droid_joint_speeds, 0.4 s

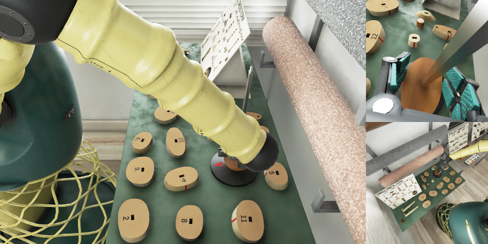R joints 138 11 18 105 36 -47 56, 698 9 81, -16 70 -69, 97 22 0, 71. Torso joints 405. Base. Camera 678 -607 698, -16 73 -66, 98 22 1

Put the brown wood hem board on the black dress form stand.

[0.00, 0.00, 0.00, 0.00, 0.00, 0.00, 0.00, 0.19, 0.000, 0.000, 0.000, 0.000]
